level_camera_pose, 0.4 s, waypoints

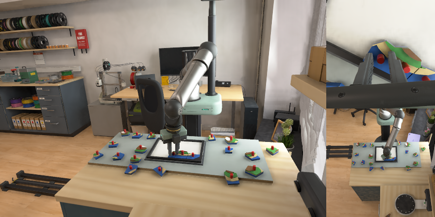R 17 500 862, -4 99 13, 94 -1 33, 24. Base. Camera 544, -2 31 95, 100 6 0
R504625466496599513594499533024 B500500500

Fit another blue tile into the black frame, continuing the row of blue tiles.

R504621466
